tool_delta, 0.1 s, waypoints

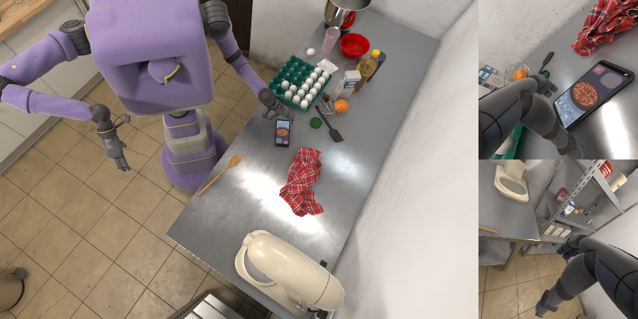R -446 986 415, 0 100 1, 21 1 -98, 83, tips 17 -11 104, 26 92 107, 7 92 107. L 233 1218 728, -1 100 2, -99 -1 11, 83, tips 17 17 101, 26 -99 103, 7 -99 103. Camera 2161, 1 92 38, 100 -1 0

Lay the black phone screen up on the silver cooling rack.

R500500500499500500500 L509496500500499502500t500500499i500500500m500500500
